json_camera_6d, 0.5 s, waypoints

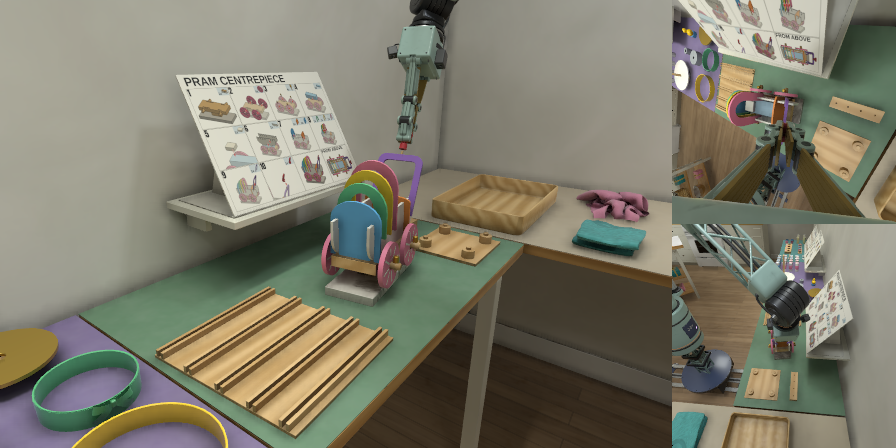R 166 -216 1076, -21 97 -9, 41 17 90, 5. Base. Camera 462, 0 -94 -34
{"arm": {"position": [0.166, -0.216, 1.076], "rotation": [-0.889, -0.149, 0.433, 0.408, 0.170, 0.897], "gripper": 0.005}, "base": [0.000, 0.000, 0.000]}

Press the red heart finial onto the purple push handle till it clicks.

{"arm": {"position": [0.164, -0.205, 1.075], "rotation": [-0.889, -0.151, 0.433, 0.408, 0.170, 0.897], "gripper": 0.000}, "base": [0.000, 0.000, 0.000]}
